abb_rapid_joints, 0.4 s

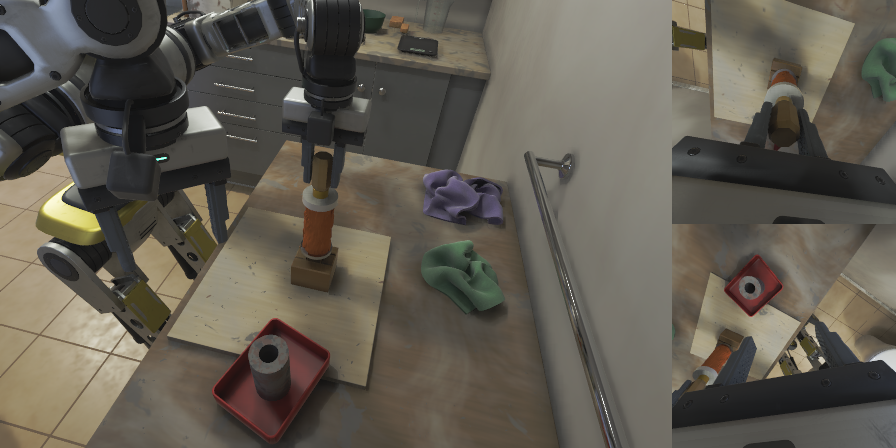R joints 139 60 -110 96 -64 111 79, 387 -329 297, 0 0 -100, -67 -74 0, 76. L joints 115 -6 -94 57 -66 98 -20, 457 -79 235, 0 -1 -100, 100 9 -1, 31. Torso joints 380. Base. Camera 594 -552 572, -17 73 -66, 95 29 8
T_ROB_R: MoveAbsJ [139.3,60.4,-109.7,95.7,-63.6,111.1,78.5], vmax, fine, tool0;
T_ROB_R: g_MoveTo 75.5;
T_ROB_L: MoveAbsJ [114.7,-6.3,-93.5,56.8,-65.6,97.9,-20.4], vmax, fine, tool0;
T_ROB_L: g_MoveTo 30.9;
Set_torso [380.2];
Set_base [0.0,0.0,0.0];

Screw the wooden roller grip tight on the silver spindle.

T_ROB_R: MoveAbsJ [139.3,60.3,-109.7,95.7,-63.6,111.1,78.5], vmax, fine, tool0;
T_ROB_L: MoveAbsJ [111.9,-6.4,-88.9,56.6,-70.5,100.7,-69.4], vmax, fine, tool0;
T_ROB_L: g_MoveTo 21.9;
Set_base [-0.2,0.0,0.0];
